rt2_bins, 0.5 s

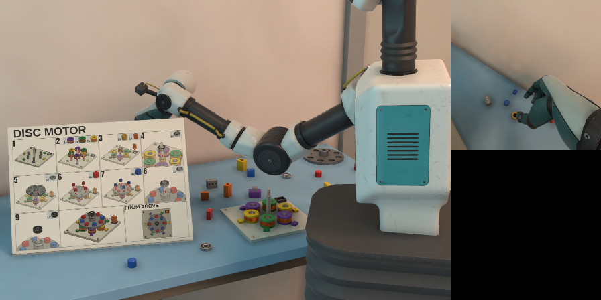R 671 -405 133, 22 22 -95, 71 -71 0, 21, tips 15 22 125, 15 71 125, 6 44 74, -10 40 67, -22 39 60. Base. Camera 81 1289 781, 19 -92 -35, -98 -20 -1

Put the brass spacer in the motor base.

0 128 128 93 128 128 128 200 128 128 128 128 128 128 128 128 128 128 128 128 128 128 128 128 128 128
